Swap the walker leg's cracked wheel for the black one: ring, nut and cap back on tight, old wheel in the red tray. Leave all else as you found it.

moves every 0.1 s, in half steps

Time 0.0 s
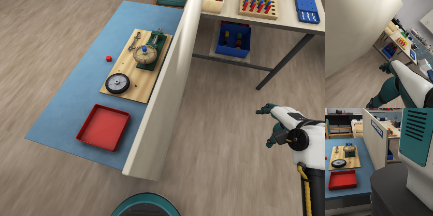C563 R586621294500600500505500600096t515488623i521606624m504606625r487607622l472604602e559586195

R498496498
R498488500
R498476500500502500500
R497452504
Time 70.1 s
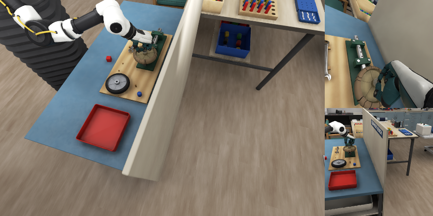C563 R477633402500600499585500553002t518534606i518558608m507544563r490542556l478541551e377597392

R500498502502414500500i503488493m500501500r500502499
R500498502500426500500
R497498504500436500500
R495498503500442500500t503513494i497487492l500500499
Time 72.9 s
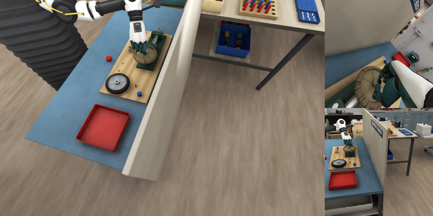C563 R476634402501600500506500400007t518531606i518563608m506543574r490540566l479539559e391594427

R496494501500568502500
R495494503500556502500
R495494503500534500500
hold
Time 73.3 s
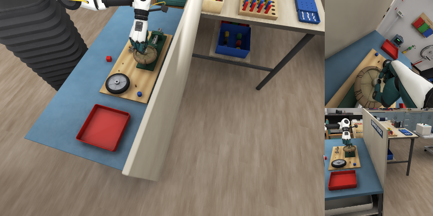C563 R475634402500600500473500404007t518531606i518563608m506543574r490540566l479539559e401581432

hold
hold
hold
R498496502500498500500t500505500i501495500
R498496502500496500500
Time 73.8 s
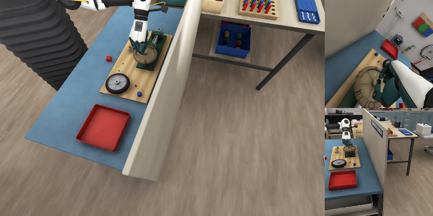C563 R475633402500600500474500404006t518532606i518562608m506543574r490540566l479539559e401581432

R498496502500494500500i501495500
R498496502500490500500t500497500i500499500
R498496500500470500500t500502497i500496497m500500499r500500499l500501499
R498498500500446500500t500508495i501491494m500500497r500500497l501501498
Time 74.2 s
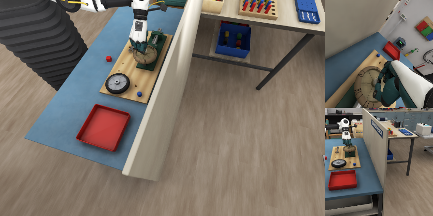C563 R476633402500600500484500401003t518533606i518559608m506543574r490540566l479539559e398585431

R496498499498434500500t501512494i502488493l501500497
R496496499500420500500m500500497r500500497l501500497
R498496500500402500500t502512494i502488494m500500497r500500497
R498498498500390500500m500500497r500500497l500500498
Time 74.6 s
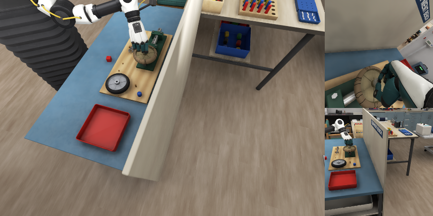C563 R476633402500600500542500409001t517534606i518558607m506543570r490540562l479539556e386600423

R498498498500382498500t502513494m500500497r500500497l500500498
R500498498500382500500m500500497r500500497l500500498
R500498500500382500500
R500498500500388500500m500500497r499501498l500501498
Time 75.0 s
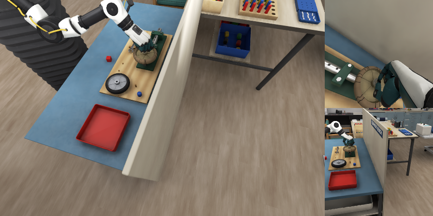C563 R476633401499600499596500473001t518534606i518558607m506543566r491540559l479539553e375605405

R500498500502394500500
R500498500502400500500
R500498502502406500500m500501499r500501499l500501499
R500498502502410500500
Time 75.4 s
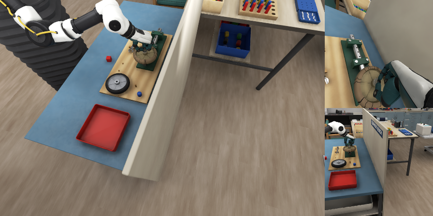C563 R477633402500600499589501545001t518534606i518558608m506544564r490541557l478541552e377597392

R500498502502414500500
R500498500502426500500m500501499r500501499l500501500
R500498500502438500500
R500498500502442500500
